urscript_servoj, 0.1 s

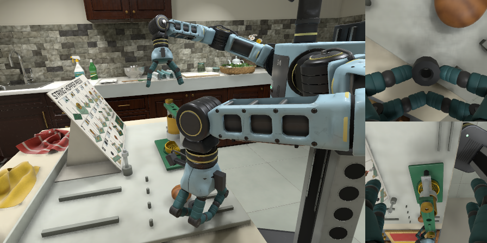R joints 114 22 -100 67 -55 93 23, 528 -70 241, -10 24 -97, -92 -38 0, 112, tips 18 -66 131, 19 66 131, -19 66 131, -19 -66 131. L joints 77 101 -86 127 -93 82 -94, 332 405 36, 0 0 -100, -51 -86 0, 24, tips 19 20 108, 19 -21 108, -19 -5 108, -19 6 108. Torso joints 658. Base. Camera 295 754 377, 19 -92 -34, -98 -18 -4
servoj([1.9920, 0.3850, -1.7410, 1.1614, -0.9682, 1.6164, 0.3993]) # right
rq_move(0) # right
set_thumb([0.018, -0.066, 0.131]) # right
set_index([0.019, 0.066, 0.131]) # right
set_middle([-0.019, 0.066, 0.131]) # right
set_ring([-0.019, -0.066, 0.131]) # right
servoj([1.3505, 1.7601, -1.5045, 2.2120, -1.6307, 1.4244, -1.6441]) # left
rq_move(199) # left
set_thumb([0.019, 0.020, 0.108]) # left
set_index([0.019, -0.021, 0.108]) # left
set_middle([-0.019, -0.005, 0.108]) # left
set_ring([-0.019, 0.006, 0.108]) # left
set_torso([0.658])
set_base([0.000, 0.000, 0.0000])

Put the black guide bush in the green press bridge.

servoj([1.9921, 0.3859, -1.7410, 1.1622, -0.9683, 1.6162, 0.3993]) # right
servoj([1.3726, 1.7535, -1.4676, 2.2268, -1.6001, 1.4752, -1.6165]) # left
rq_move(233) # left
set_thumb([0.019, 0.015, 0.106]) # left
set_index([0.019, -0.013, 0.105]) # left
set_middle([-0.019, 0.000, 0.104]) # left
set_ring([-0.019, 0.000, 0.104]) # left
